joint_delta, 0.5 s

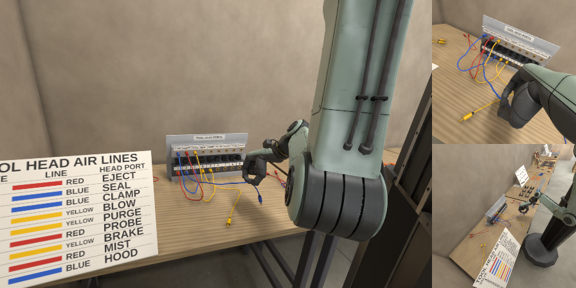R joints 81 -22 118 34 -76 -35, 261 -237 132, 19 24 -95, 73 -68 -2, 0, tips 22 46 129, 25 62 131, 8 54 76, -13 51 68. Torso joints 830. Base. Camera 103 386 491, 41 -85 -32, -89 -45 6

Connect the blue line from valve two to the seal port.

R378494369472699539501t501508496i502493495m500500499r500500500
